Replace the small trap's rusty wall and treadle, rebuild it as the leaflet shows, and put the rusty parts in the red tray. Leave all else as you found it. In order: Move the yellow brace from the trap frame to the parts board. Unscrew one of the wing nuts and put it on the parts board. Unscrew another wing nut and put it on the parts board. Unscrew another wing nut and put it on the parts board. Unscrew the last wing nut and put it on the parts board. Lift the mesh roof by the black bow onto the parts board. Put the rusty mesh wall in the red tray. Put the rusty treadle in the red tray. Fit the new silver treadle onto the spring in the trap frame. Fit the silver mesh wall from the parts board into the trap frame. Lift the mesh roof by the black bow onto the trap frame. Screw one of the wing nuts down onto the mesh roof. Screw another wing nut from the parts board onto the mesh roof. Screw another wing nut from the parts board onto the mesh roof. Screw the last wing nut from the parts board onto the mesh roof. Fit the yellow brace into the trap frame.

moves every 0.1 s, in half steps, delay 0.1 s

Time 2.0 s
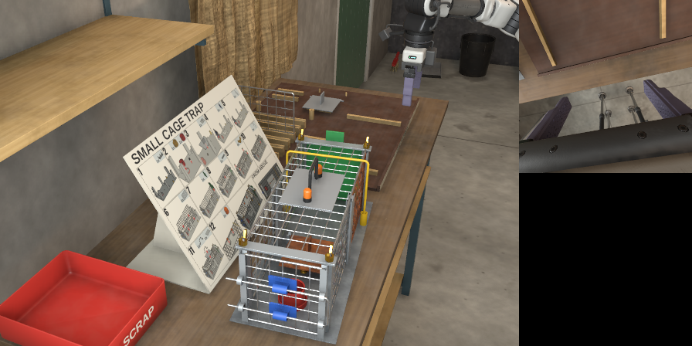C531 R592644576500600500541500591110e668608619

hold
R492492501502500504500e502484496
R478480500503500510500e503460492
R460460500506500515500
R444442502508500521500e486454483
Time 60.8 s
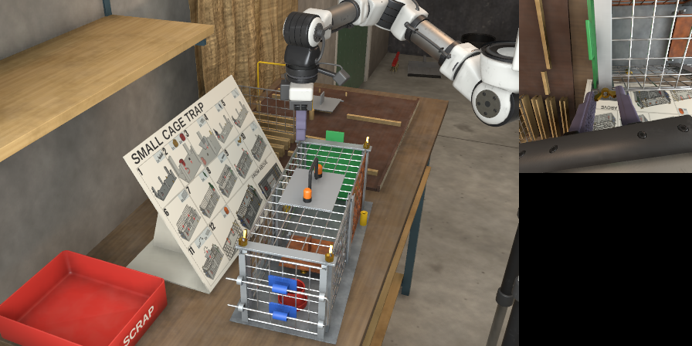C531 R520645527500600500496500400031e577594597

R500498498500390500500
R500498498500388500500
R500498498500388500500
R500498498500390500500e494508501
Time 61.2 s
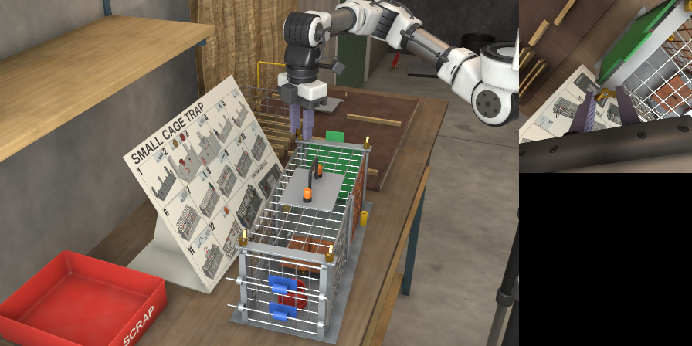C531 R520645527500600500567500425031e575601598

R500496498500390500500
R500496498500390500500e500496498
R500496498500390500500e502494498
R500496498500390500500
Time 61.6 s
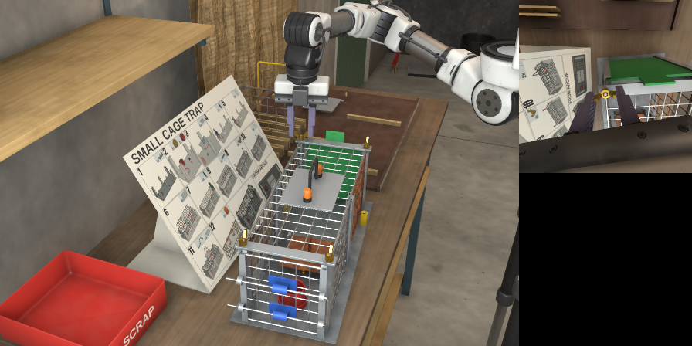C531 R520645527500600500600500493031e574603598

R498496498500390500500e502494500
R498496500500390500500e502494500
R500496498500390500500e500500500
R500496498500398500500e502494500
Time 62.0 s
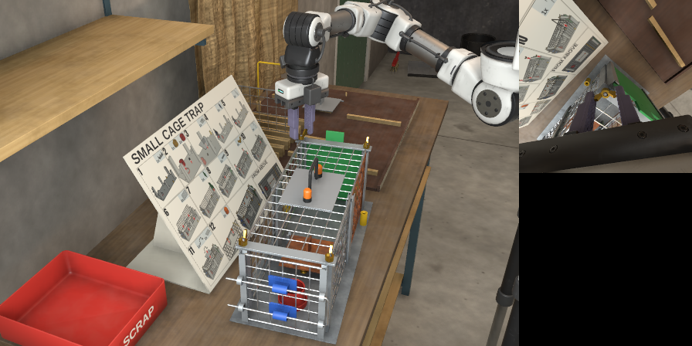C531 R520645527500600500576500565031e574602598

R500496498500416500500
R500496498500440500500
R500496498500470500500
R500496498500490500500
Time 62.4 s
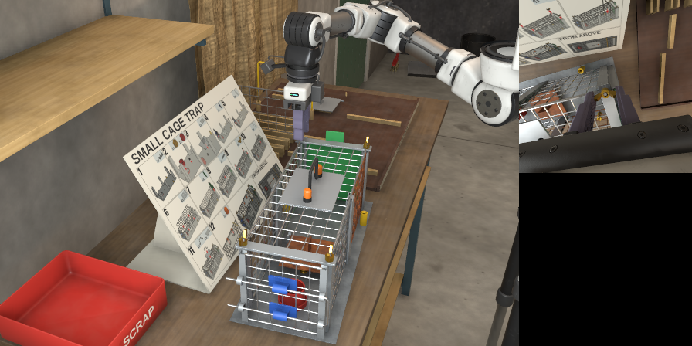C531 R520645527500600500532500595031e574603598

hold
hold
hold
R500500500500500500500
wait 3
R500500500500500500514
R500500500500500500512
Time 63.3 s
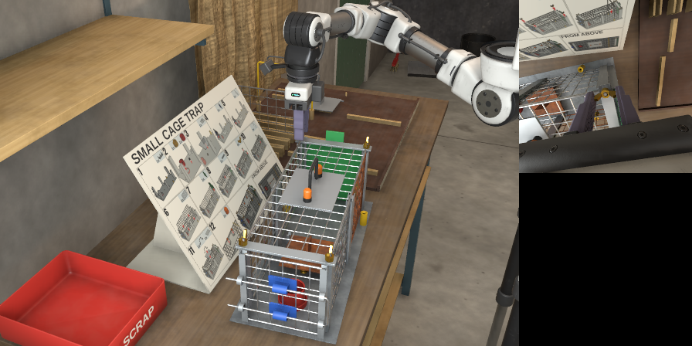C531 R520645527500600500530500595031e573604598

hold
hold
R500500500500506500500
R500498498500528500500
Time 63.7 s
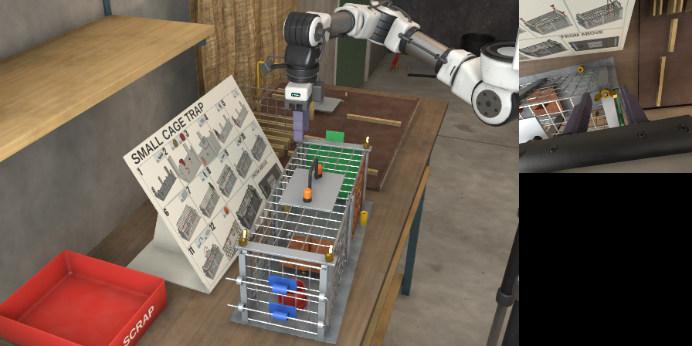C531 R520645527500600500530500595043e573604598

R500496498500554500500
R500496500500580500500
R500498500500598500500
R500500500500608500500
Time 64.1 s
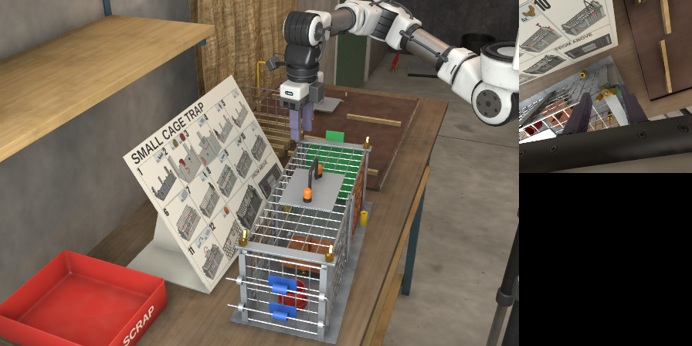C531 R520644527500600500560500580043e574600597

R500502500500610500500
R500500500500608500500e512474497
R500500500500608500500e504494500
R500500500498610500500e500502502
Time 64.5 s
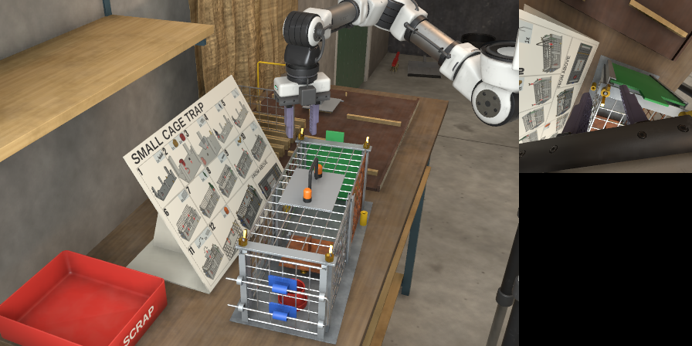C531 R520644527500600500599500516043e577594596

R500500500500610500500e498506502
R500500500500610500500
R498502500500610500500e498506500
R498500500500610500500
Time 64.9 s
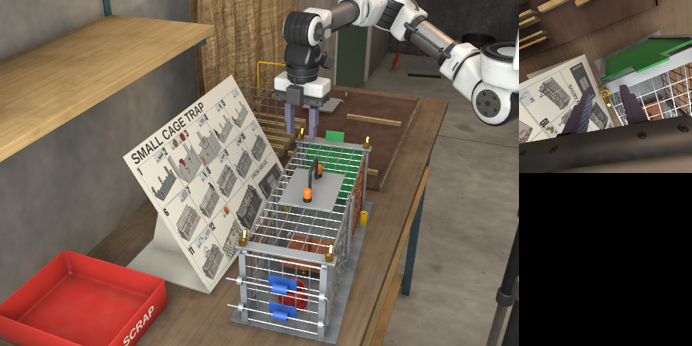C531 R520644527500600500582500442043e577593596

R498502500500608500500e496508500
R500500500500610500500e498502500
R502502498500606500500e500500500
R500500500500588500500e498506500
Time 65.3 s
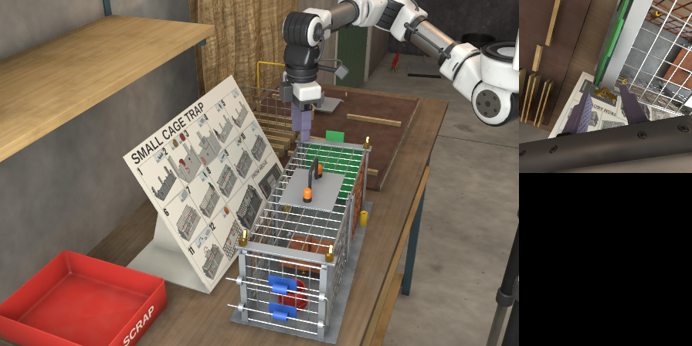C531 R520644527500600500518500402043e577594597

R500500500500564500500
R500500500500536500500
hold
hold
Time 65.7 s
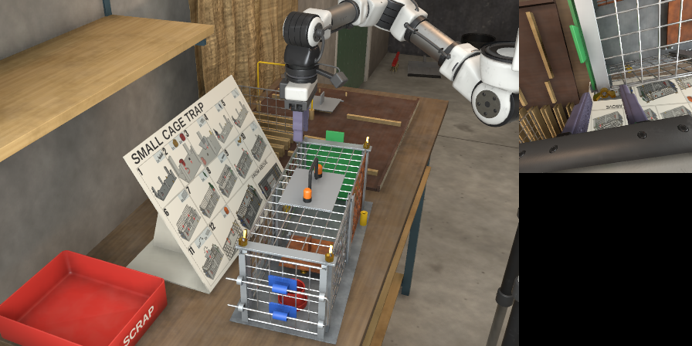C531 R520645527500600500470500405043e577594597

hold
R500500500500500500460
R500500500500500500460
R500500500500500500460
hold
R500500500500500500464
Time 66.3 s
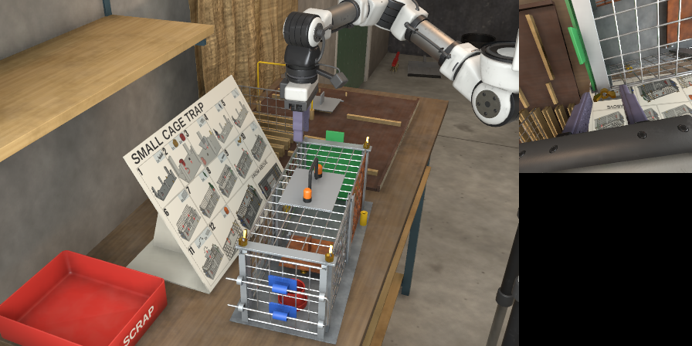C531 R520645527500600500469500405036e577594596

hold
R500500498498494500500
R500498498500474500500
R498498498500448500500
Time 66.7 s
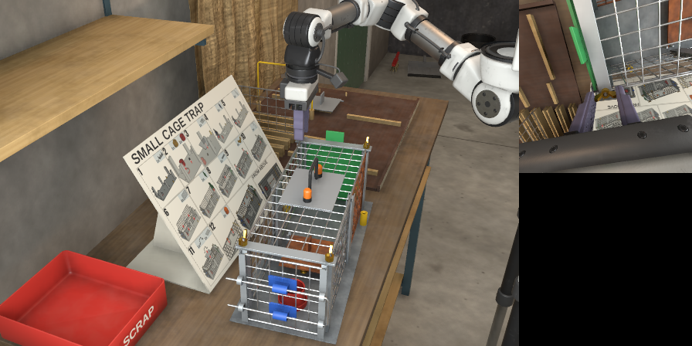C531 R520645527500600500470500405031e577594597

R498498498498420500500e485536506
R498498498500400500500
R500498498500390500500
R500498498498390500500
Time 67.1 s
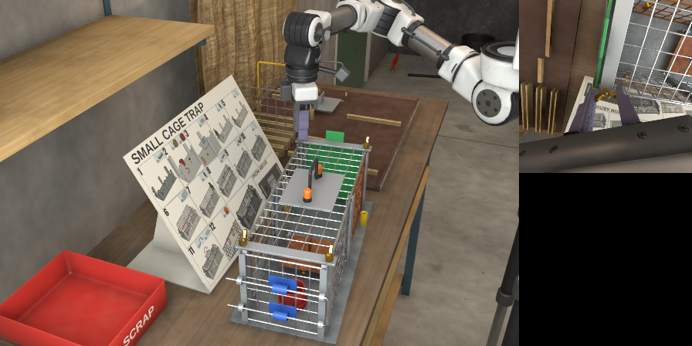C531 R520645527500600500520500402031e575599597

R500498498498390500500e498508500
R500498498498388500500
R500498498498388500500e500502500
R500496498498390500500e502496500
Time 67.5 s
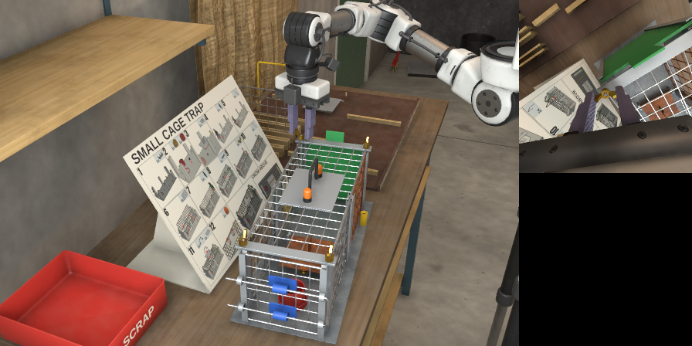C531 R520645527500600500583500444031e574603598

R500496498498390500500
R500496498500390500500e500498500
R500496498500390500500e500494500
R500496498498390500500
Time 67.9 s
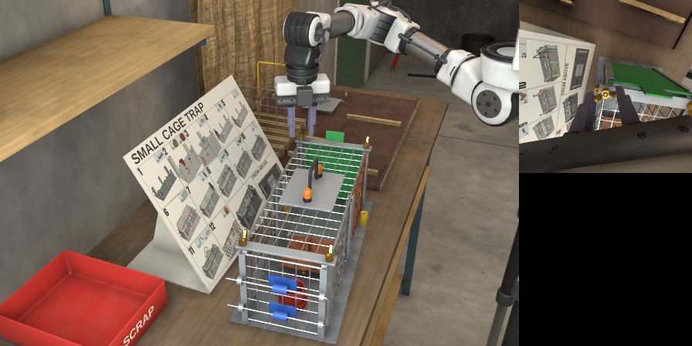C531 R520645527500600500598500519031e573603598

R500496498498390500500e502496498
R500496498500394500500
R500496498500412500500
R500494498500434500500e500498500
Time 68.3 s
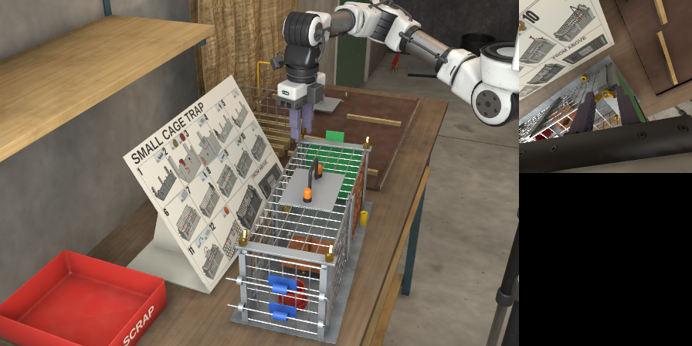C531 R520644527500600500558500582031e574603598

R500494498500464500500
hold
hold
hold
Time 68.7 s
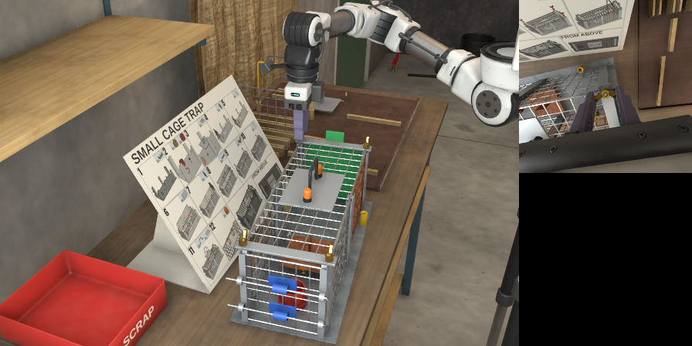C531 R520644527500600500530500595031e574603598

hold
R500500500500500500500
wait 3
R500500500500500500514
R500500500500500500512
hold
hold
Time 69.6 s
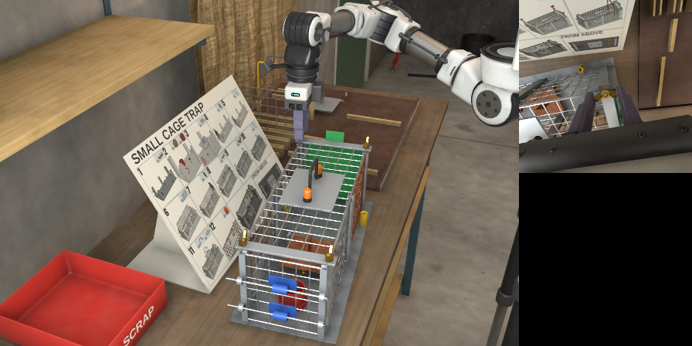C531 R520644527500600500530500595041e574603598

R500500500500504500500
R500498498500522500500
R500496498500546500500
R500496498500574500500
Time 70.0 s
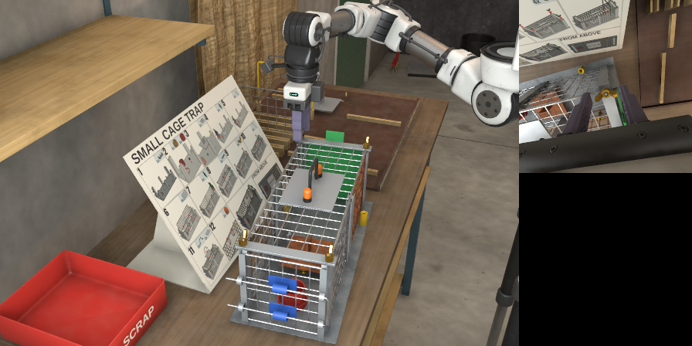C531 R520644527500600500539500592043e574603598

R500498500500596500500
R500500500500608500500
R500502500500610500500
R502500500498610500500e510476497
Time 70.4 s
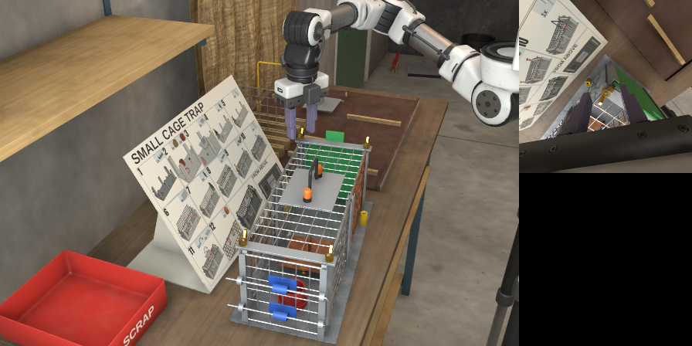C531 R520644527500600500588500547043e576597597

R502500500500608500500e506492499
R500500500500608500500e500504502
R498502500500610500500e498506500
R498500500500610500500e502496500
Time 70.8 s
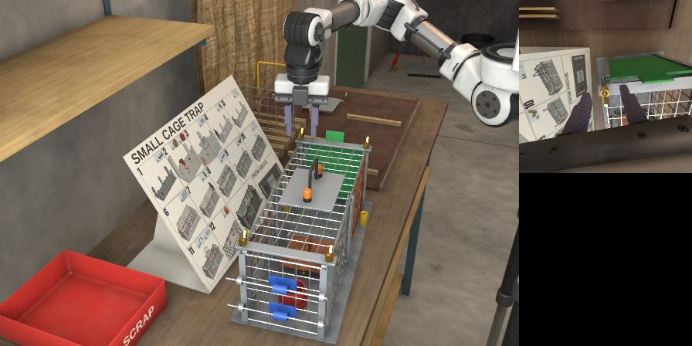C531 R520644527500600500596500472043e577594596

R500500500500610500500e498504500
R500500500500610500500
R500500500500610500500e498504502
R500500500500610500500e500500500
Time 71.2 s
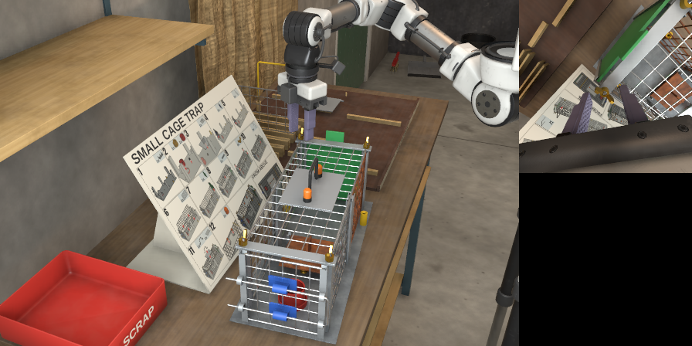C531 R520644527500600500548500413043e577594596

R500502500500606500500e500502500
R500502502500592500500e498506502
R500500500500572500500
R500500500500542500500
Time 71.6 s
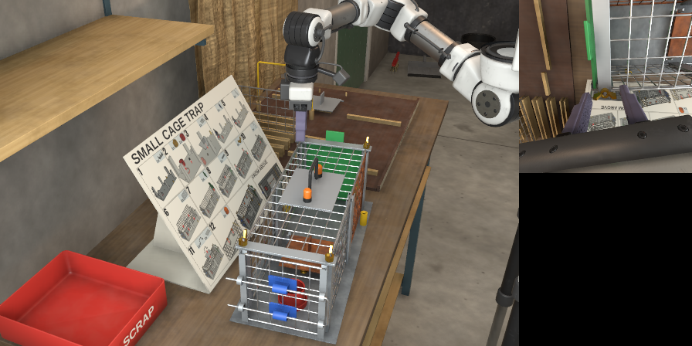C531 R520644527500600500481500402043e577594597

hold
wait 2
R500500500500500500460
R500500500500500500460
R500500500500500500460
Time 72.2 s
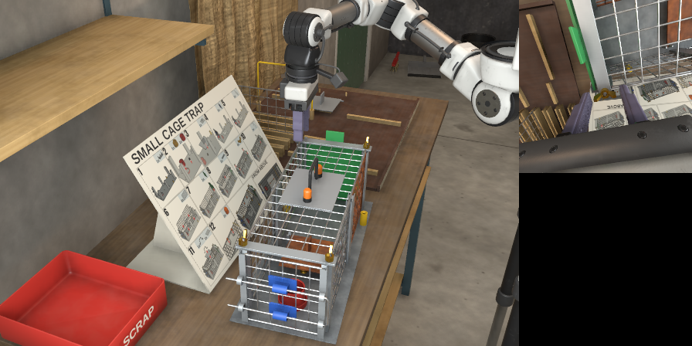C531 R520644527500600500469500405043e577593597

hold
R500500498500500500468
hold
R500500498498488500500
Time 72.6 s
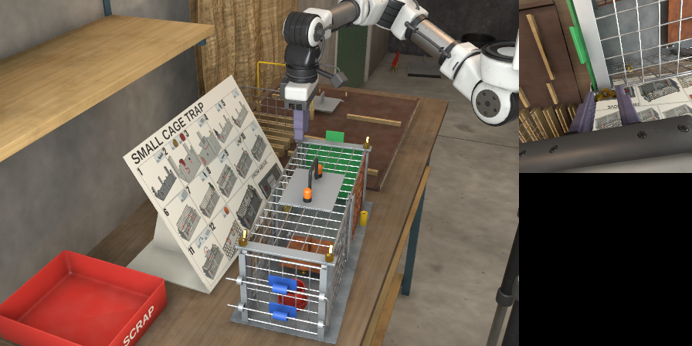C531 R520645527500600500469500405031e577593596

R500498498498466500500
R500498498500440500500
R500498498500414500500
R500498498498396500500
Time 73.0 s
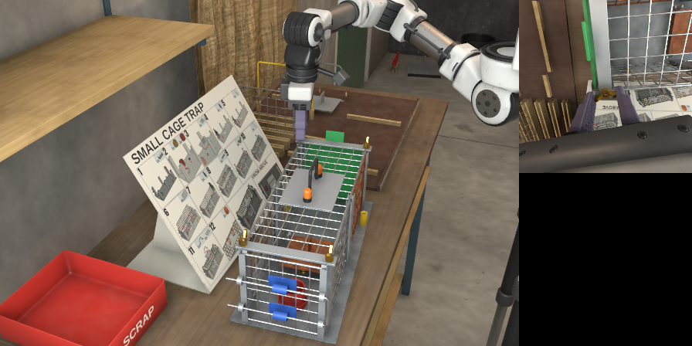C531 R520645527500600500490500400031e576595597

R498498498498390500500
R498498498500390500500
R498496498500390500500e494512499
R500496498498388500500e498506500
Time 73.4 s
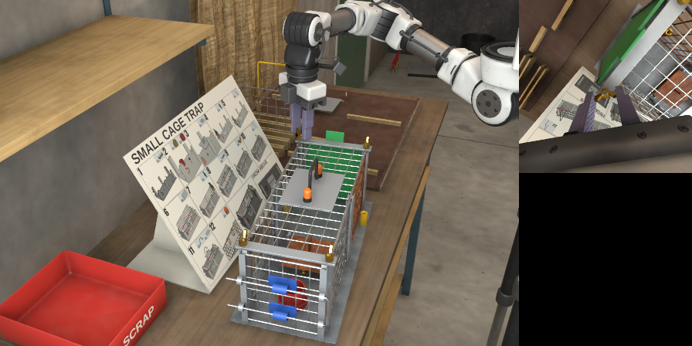C531 R520644527500600500560500420031e574602598

R500496498498390500500e498504500
R500496498498390500500e500496500
R500496498498390500500
R500496498498390500500e502498498
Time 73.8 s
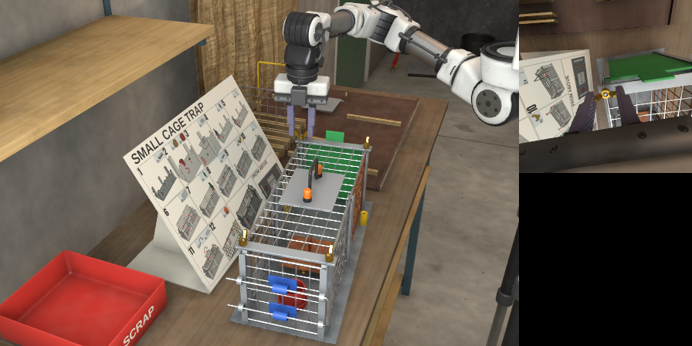C531 R520644527500600500599500485031e574603598

R500496498498390500500e502496498
R500494498500390500500
R500494498500390500500e500496500
R500494498498398500500e502494500
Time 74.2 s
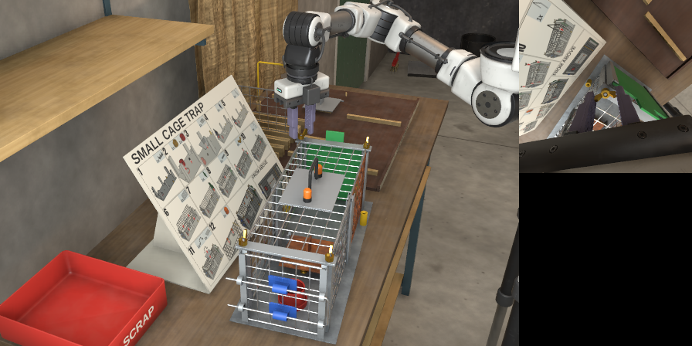C531 R520644527500600500581500559031e573603598

R500494498498418500500
R500494498500444500500
R500494498500472500500
hold
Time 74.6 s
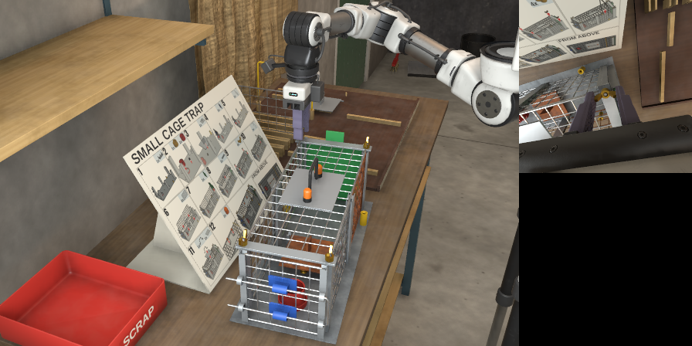C531 R520644527500600500534500594031e573604598

hold
hold
hold
R500500500500500500500
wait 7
R500500500500500500515
R500500500500500500512
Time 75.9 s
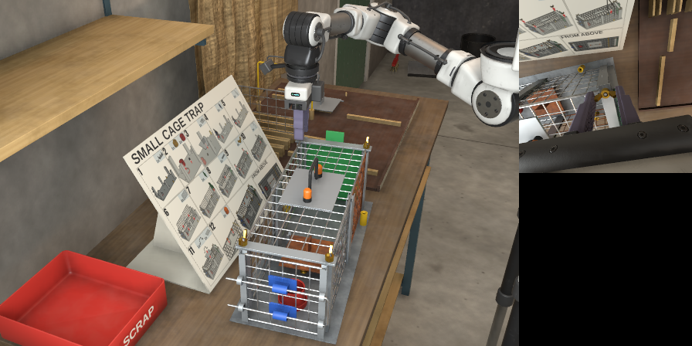C531 R520644527500600500530500595031e573605598

hold
hold
R500500500500504500500
R500498500500524500500
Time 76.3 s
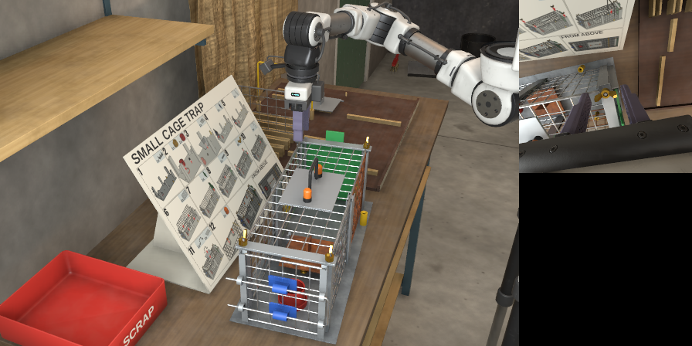C531 R520644527500600500530500595045e573605598

R500494498500550500500
R500496498500578500500
R500498500500598500500
R500500500500608500500
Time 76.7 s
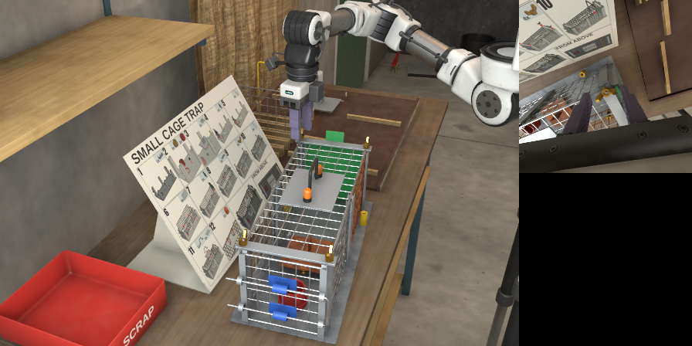C531 R520644527500600500559500581043e574601597

R500500500500608500500
R500502500500608500500
R500502500500610500500e506488499
R500500500500610500500e504496500
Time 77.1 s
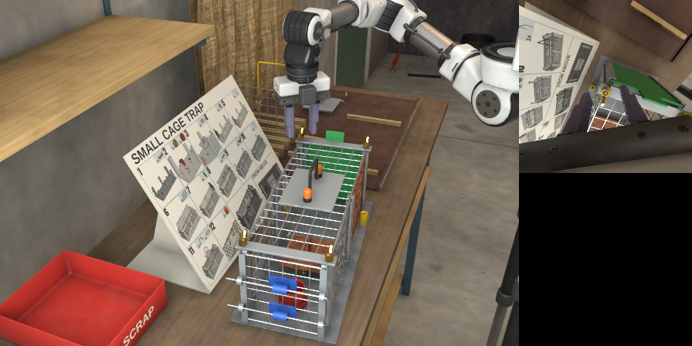C531 R520644527500600500598500518043e577594596

R500500500500610500500e498510502
R500500500500610500500e502500502
R500500498500608500500e498502502
R500500500500608500500e500498502
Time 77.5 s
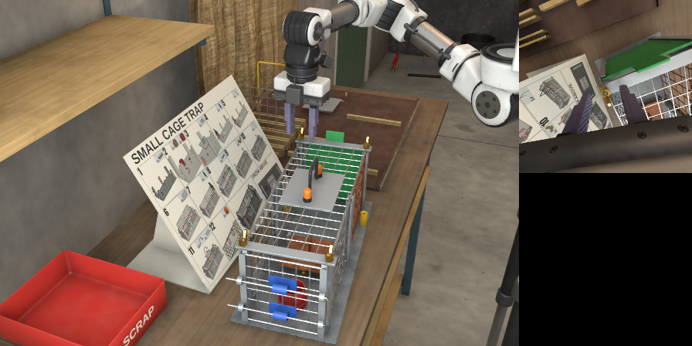C531 R520644527500600500583500444043e577594596

R500502500500610500500e502496500
R500502502500610500500e500502500
R500500500500606500500
R498498500500590500500e498502500
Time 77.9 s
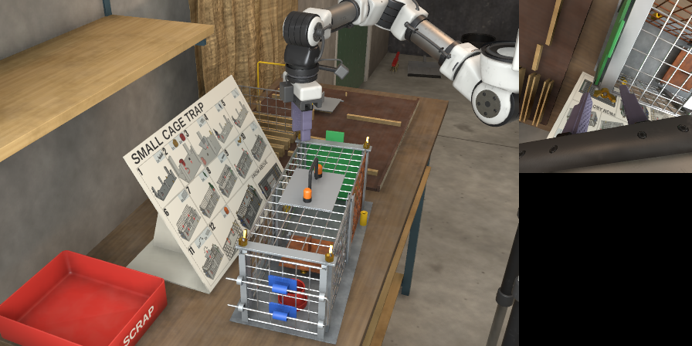C531 R520644527500600500520500402043e577594597

R500500500500570500500e494514501
R500502500500538500500
R500502500500514500500
hold
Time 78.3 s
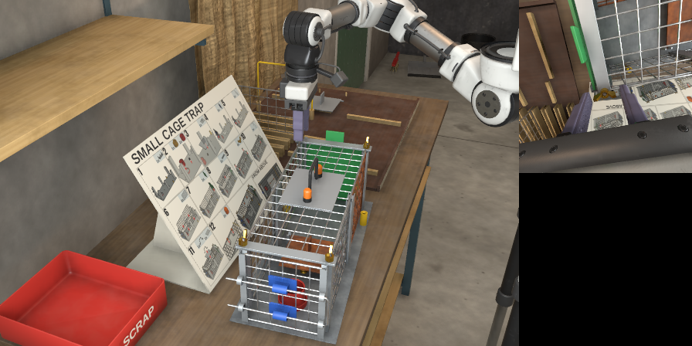C531 R520644527500600500470500405043e577595597

hold
R498500500500500500460
R500500500500500500460
R500500500500500500460
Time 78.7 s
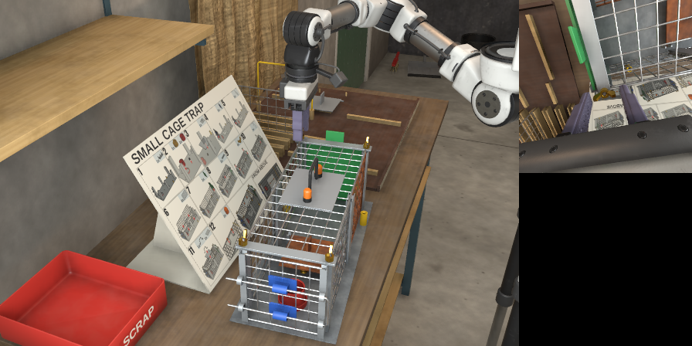C531 R519644527500600499469499405043e577595597

hold
hold
hold
hold
R500500498500500500469
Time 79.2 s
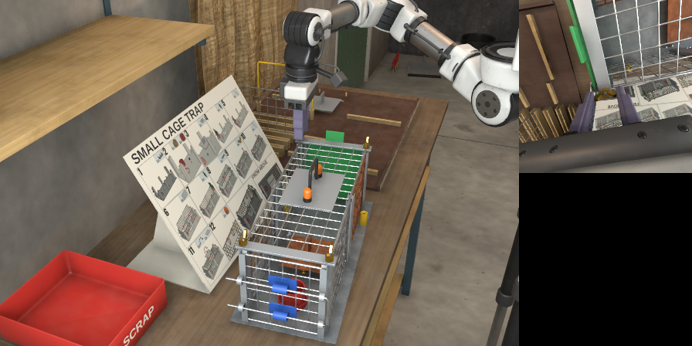C531 R520644527500600500469500405031e577595597

R500500498500496500500
R500500498500476500500
R500500498500450500500
R500498498500422500500
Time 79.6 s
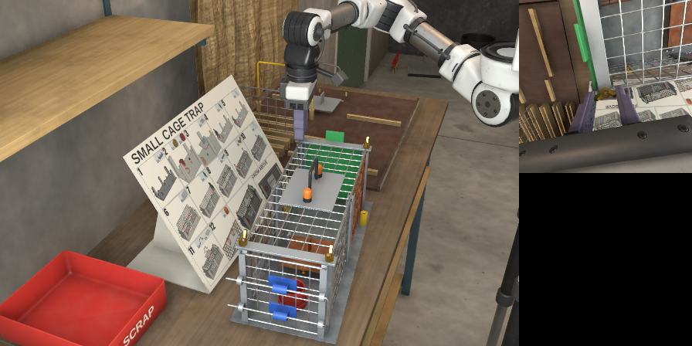C531 R520644527500600500479500402031e577595597

R500498498500402500500
R500498498500392500500
R500498498500390500500
R500498500500390500500e498508500
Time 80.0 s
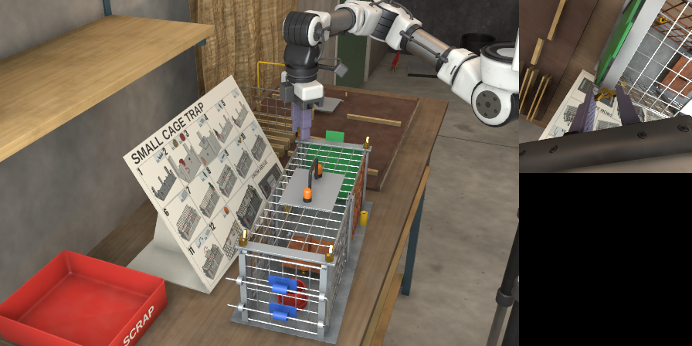C531 R520644527500600500546500411031e574601597

R500498500500390500500
R500496500500390500500e502496502
R500496500498390500500e502494502
R500496498498390502500e502494502
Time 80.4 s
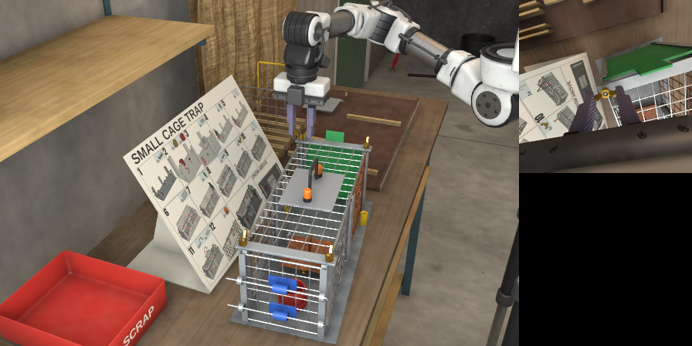C531 R520644527500600500595500469031e573604597

R500496498500390500500e502492500
R500494498500390500500
R500494500498390502500e502498500
R498494500498390500500e502494500
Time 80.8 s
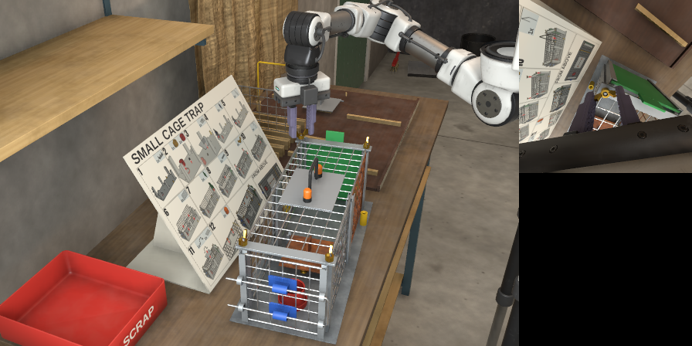C531 R520644527500600500590500544031e573603598

R498494498500394500500
R498494498500410502500e500498500
R498494498498432502500e506484499
R498494498500462502500
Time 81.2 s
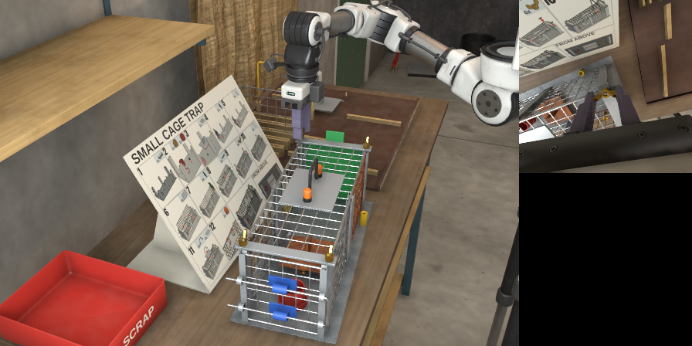C531 R520644527500600500541500591031e573603598

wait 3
R498494498498500502500
hold
hold
R500500500500500500500
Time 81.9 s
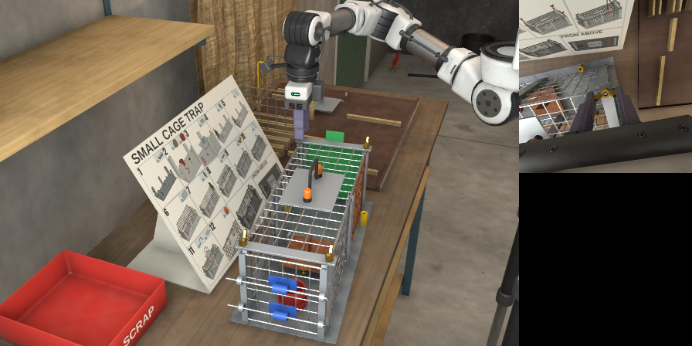C531 R520644527500600500530500595031e574601598

hold
hold
hold
R500500500500500500515
R500500500500500500512
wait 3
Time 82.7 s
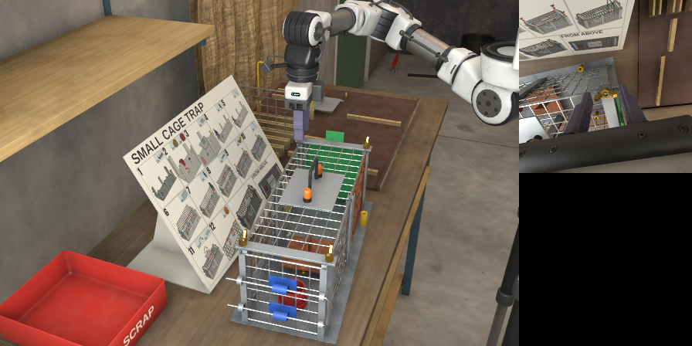C531 R520644527500600500530500595043e574601598

hold
R500500500500502500500
R500498498500520500500
R498496498500544500500
R498496500500572500500
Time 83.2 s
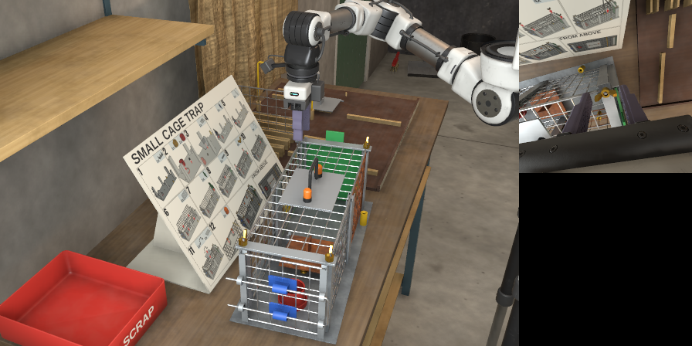C531 R520644527500600500538500592043e574601597

R500498500500594500500
R500500500500606500500
R500500498500610500500e512474497
R500502500500610500500e506492499
